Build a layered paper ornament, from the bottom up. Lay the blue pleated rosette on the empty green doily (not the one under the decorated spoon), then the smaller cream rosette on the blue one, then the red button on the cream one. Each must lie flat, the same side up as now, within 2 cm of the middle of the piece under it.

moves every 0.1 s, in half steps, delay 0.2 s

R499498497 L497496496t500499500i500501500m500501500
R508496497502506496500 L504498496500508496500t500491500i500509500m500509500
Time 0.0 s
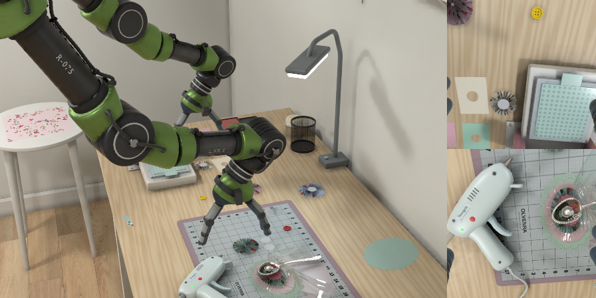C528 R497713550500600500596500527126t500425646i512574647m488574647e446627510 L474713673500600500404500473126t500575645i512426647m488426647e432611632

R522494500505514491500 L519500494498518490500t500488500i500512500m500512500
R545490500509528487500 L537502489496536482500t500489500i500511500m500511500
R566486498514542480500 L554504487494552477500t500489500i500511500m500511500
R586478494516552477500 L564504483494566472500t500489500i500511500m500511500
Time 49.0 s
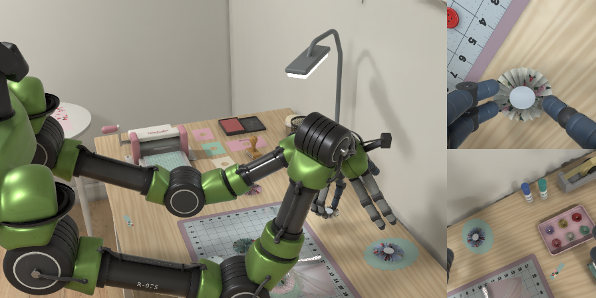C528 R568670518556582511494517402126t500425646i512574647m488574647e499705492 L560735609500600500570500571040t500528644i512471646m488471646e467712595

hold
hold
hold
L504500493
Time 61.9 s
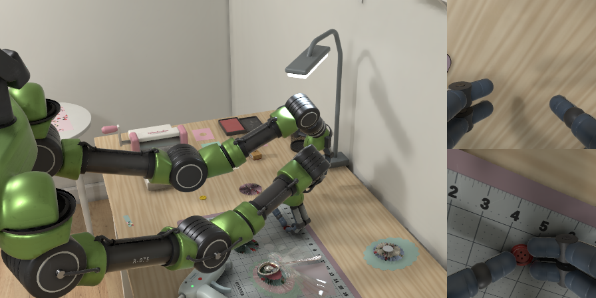C528 R533749606500600500568500426010t500487629i512513630m488514631e478712540 L558736653500600500573500569053t500536646i512465646m488466646e466706617

R526446484502512501500
R541452476503524499500
R552462473504536497500
R554478469505544498500
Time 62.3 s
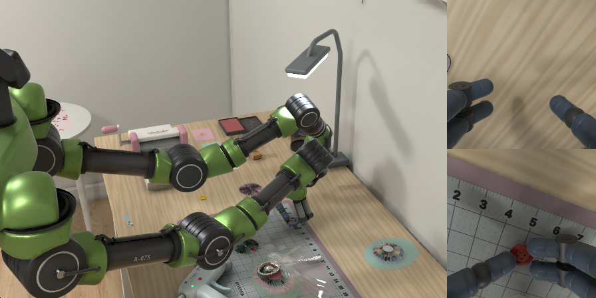C528 R537742604500600501563501423009t500487629i512513630m488514630e481708539 L558736653500600500573500569053t500536646i512465646m488466646e466706617

R553486471505548498500
R550492472505548498500
R549496473505548498500
R549496473505548498500
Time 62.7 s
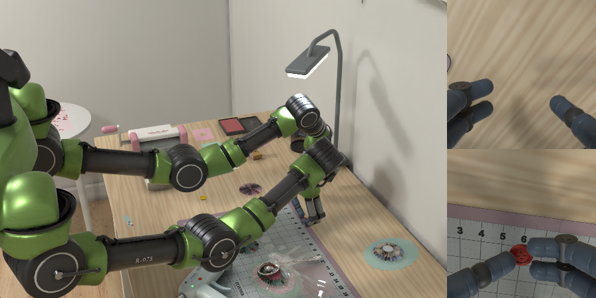C528 R546739600501600503539503408009t500487629i512513630m488514630e483709536 L558736653500600500573500569053t500536646i512465646m488466646e466707617

R549498473506548496500
R549498473506548496500
R548498473506548496500
R548498473505548498500
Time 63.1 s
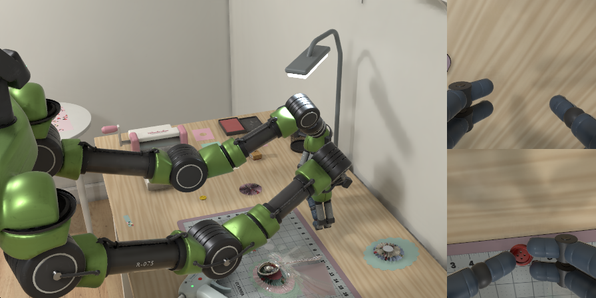C528 R555739596504600506514505401009t500487629i512513630m488514630e485711532 L558736653500600500573500569053t500536646i512465646m488466646e466707617

R548498473505548498500
R549498473505548498500
R549498473506548496500i500499501
R548498475506548496500
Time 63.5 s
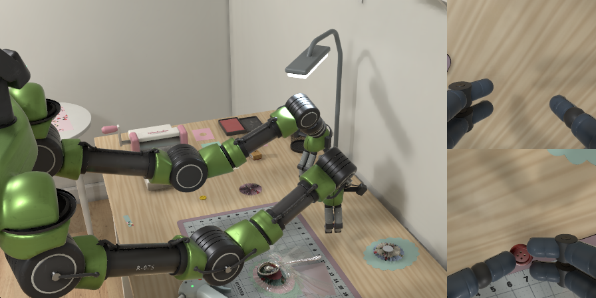C528 R562739592505600507490508401009t500487629i512513630m488514630e486712529 L558736653500600500573500569053t500536646i512465646m488466646e466707617

R548498475506548496500
R549498473505548498500
R549498473505548498500
R549498473505548498500
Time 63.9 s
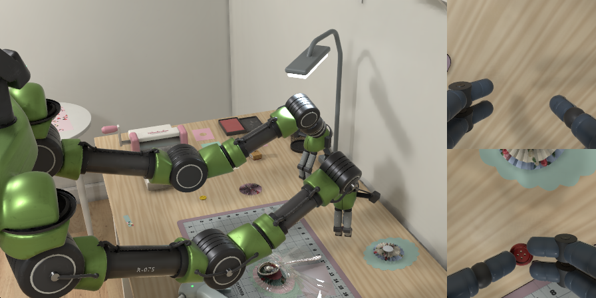C528 R570739588509599508464511407009t500487629i512513631m488514630e486713528 L558736653500600500573500569053t500536646i512465646m488466646e466707617

R548498475504548496500
R549498473504548496500
R552500473504546496500
R561500468504542497500
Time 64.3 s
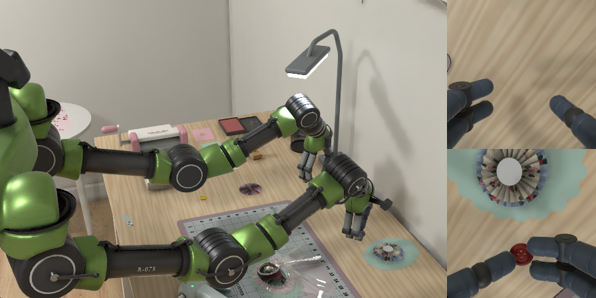C528 R578740584512599508441514420009t500487629i512513631m488514630e488711527 L558736653500600500573500569053t500536646i512465646m488466646e466707617

R567502465504534497500
R562504466503522499500
R549508473t500503498i500498499
R529506483
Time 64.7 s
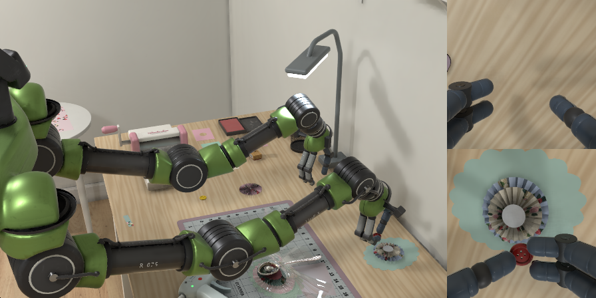C528 R589740579514599508426515434009t500487629i512513631m488514630e491703526 L558736653500600500573500569053t500536646i512465646m488466646e466707617

hold
R503500495
hold
hold
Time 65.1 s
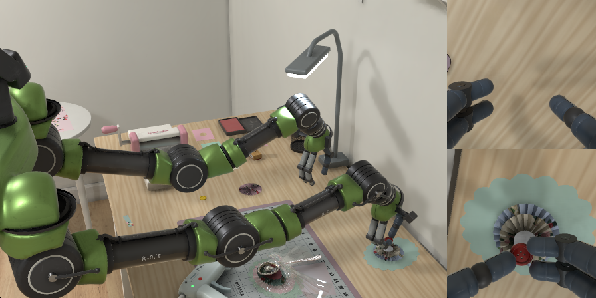C528 R593741577514599508425515435009t500487629i512513631m488514630e494696525 L558736653500600500573500569053t500536646i512465646m488466646e466707617

hold
hold
R493510496
R491520495
R491528495
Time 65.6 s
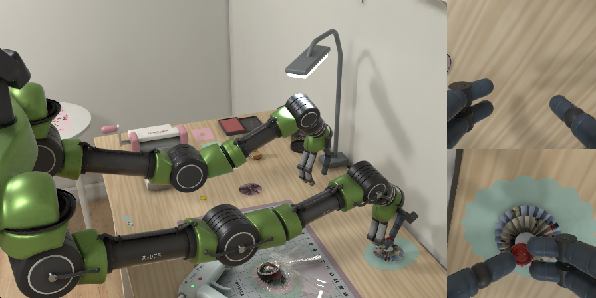C528 R593742577514599508425516435009t500487629i512513631m488514630e494696525 L558736653500600500573500569053t500536646i512465646m488466646e466707617

R493524496m500498500
Rt500501500i500499500m500499500
R495506497t500499500i500501500m500501500
Rt500497500i500502500m500502500
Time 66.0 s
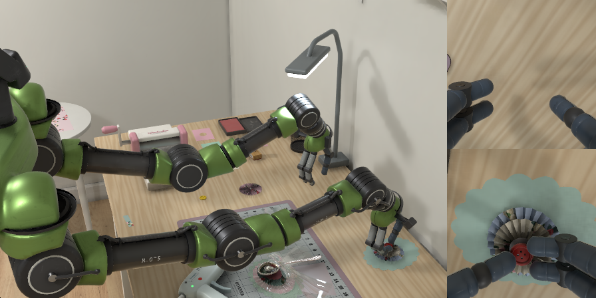C528 R593746577514599508425516435009t500487629i512513631m488514631e493699525 L558736653500600500573500569053t500536646i512465646m488466646e466707617

Rt500496500i500504500m500504500
Rt500496501i500505500
hold
Rt500498500i500502499
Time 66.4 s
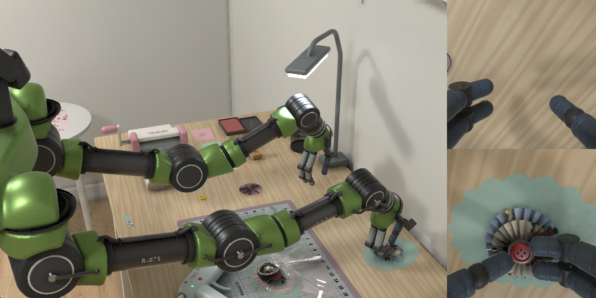C528 R593746577514599508425516435016t500483629i512517631m488517631e493699525 L558736653500600500573500569053t500536646i512465646m488466646e466707617

hold
Rt500499500
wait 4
R492498498
hold
hold
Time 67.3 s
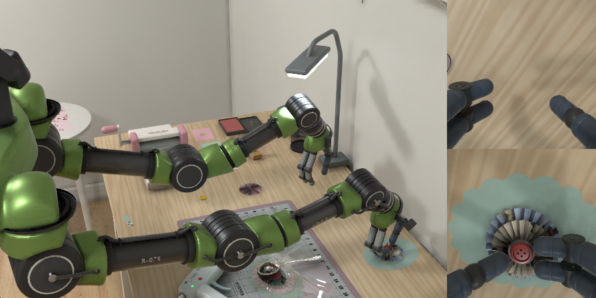C528 R593746577514599508425516435020t500481629i512518630m488518631e493699525 L558736653500600500573500569053t500536646i512465646m488466646e466707617

hold
hold
R495486497
R495474497t500496500i500504500m500504500
R489454495t500490500i500510500m500510500
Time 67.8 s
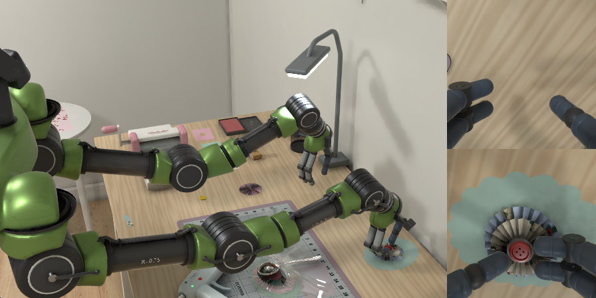C528 R592746577514599508425516435020t500481629i512518630m488518631e493700525 L558736653500600500573500569053t500536646i512465646m488466646e466707617

R479440489i500509500
R457432478
R438432467
R428442461
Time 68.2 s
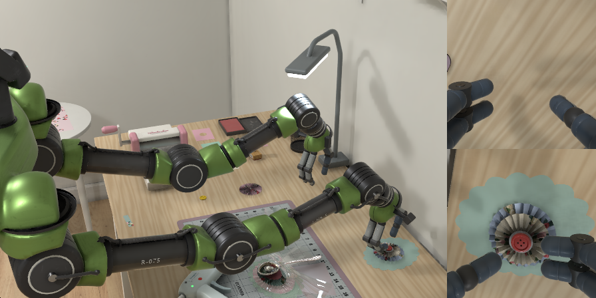C528 R591739577514599508425516435037t500472630i512527631m488526631e492704524 L558736653500600500573500569053t500536646i512465646m488466646e466707617

R426450460
R436462467
R450472475
R468482484
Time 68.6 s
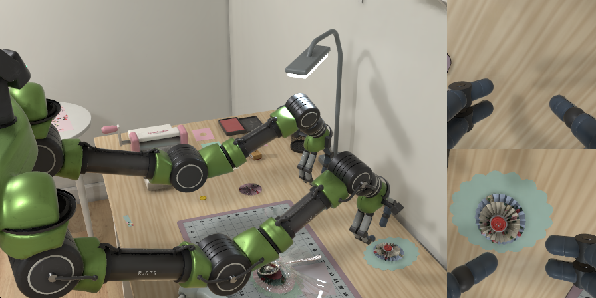C528 R580730571515599508425517435039t500471630i512528631m488527631e487716522 L558736653500600500573500569053t500536646i512465646m488466646e466707617

hold
hold
hold
hold
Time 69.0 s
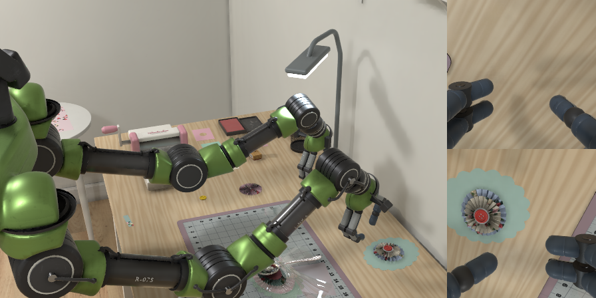C528 R575727569515599508425516435039t500471630i512528631m488527631e486719521 L558736653500600500573500569053t500536646i512465646m488466646e466706617

hold
hold
R500498500
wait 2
R500498500
hold
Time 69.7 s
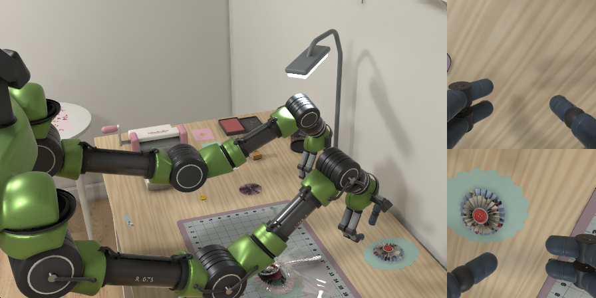C528 R576727569514599508425516435039t500471630i512528631m488527631e487719521 L558736653500600500573500569053t500536646i512465646m488466646e466707617

hold
hold
hold
hold
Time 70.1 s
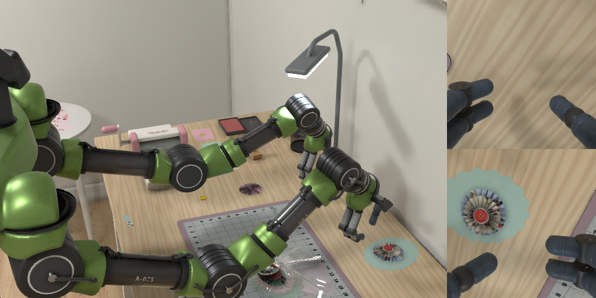C528 R576727569514599508425516435039t500471630i512528631m488527631e487718522 L558736653500600500573500569053t500536646i512465646m488466646e466707617

hold
hold
hold
hold
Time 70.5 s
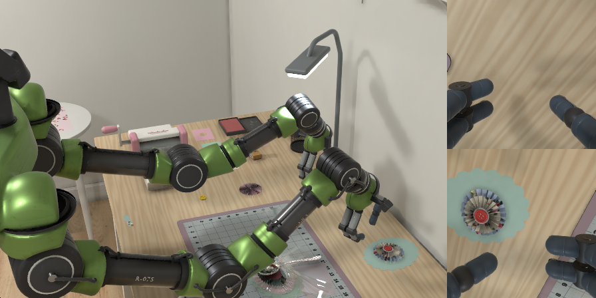C528 R576727569514599508425516435039t500471630i512528631m488527631e487718522 L558736653500600500573500569053t500536646i512465646m488466646e466707617

done
